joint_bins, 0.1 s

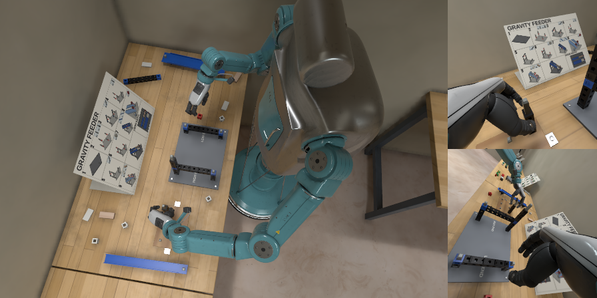R joints 3 14 -10 131 30 -92 -18, 359 -145 199, 0 0 -100, 72 69 0, 41, tips 15 18 124, 21 75 125, 4 75 125. L joints 40 38 -50 62 95 -39 -16, 533 227 91, -14 -48 -86, -96 28 -1, 22, tips 15 -21 125, 15 -72 125, 7 -43 74. Torso joints 404. Base. Camera 382 450 1282, -9 -35 -93, -99 12 5

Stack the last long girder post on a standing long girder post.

128 128 128 128 128 128 128 109 128 128 128 128 128 128 128 128 128 127 128 128 128 128 128 127 58 128 128 128 128 128 128 128 128 128 128 128 128 128
